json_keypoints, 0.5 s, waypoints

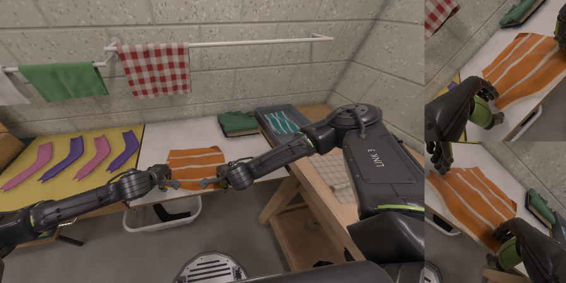R 393 -95 28, -8 -1 -100, 99 11 -8, 37, tips 15 20 124, 21 73 125, 4 73 125, -13 74 122, -27 76 110. L 424 134 44, 4 -1 -100, -99 17 -4, 37, tips 14 -21 124, 21 -73 126, 4 -73 126, -13 -74 121, -28 -76 110. Base. Head -8 45. Camera 103 -11 587, 70 -10 -71, -14 -99 0
{"right": {"points": [403.4, -93.8, 148.0, 365.0, -98.4, 30.8, 421.9, -92.4, 26.0], "thumb": [14.7, 20.4, 124.0], "index": [21.2, 72.8, 125.4], "middle": [4.1, 72.9, 125.2], "ring": [-12.7, 73.5, 121.9], "little": [-27.4, 75.9, 109.5]}, "left": {"points": [419.7, 135.0, 164.3, 395.9, 139.0, 43.4, 452.0, 129.6, 45.4], "thumb": [14.5, -21.1, 124.3], "index": [21.0, -73.2, 125.8], "middle": [3.6, -72.8, 125.7], "ring": [-12.6, -73.9, 121.4], "little": [-27.6, -75.7, 109.6]}, "base": [0.0, 0.0, 0.000], "head": [-0.139, 0.785]}

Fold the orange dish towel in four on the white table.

{"right": {"points": [402.4, -96.1, 140.5, 363.2, -100.2, 23.5, 420.2, -94.2, 18.4], "thumb": [14.8, 20.8, 124.0], "index": [21.2, 72.7, 125.4], "middle": [4.2, 72.8, 125.1], "ring": [-12.7, 73.2, 121.9], "little": [-27.5, 75.4, 109.5]}, "left": {"points": [416.6, 135.2, 144.8, 392.6, 139.3, 23.9, 448.9, 129.7, 25.9], "thumb": [14.7, -21.5, 124.4], "index": [20.9, -72.4, 125.8], "middle": [3.6, -72.8, 125.6], "ring": [-12.5, -73.2, 121.3], "little": [-27.6, -75.1, 109.6]}, "head": [-0.142, 0.786]}
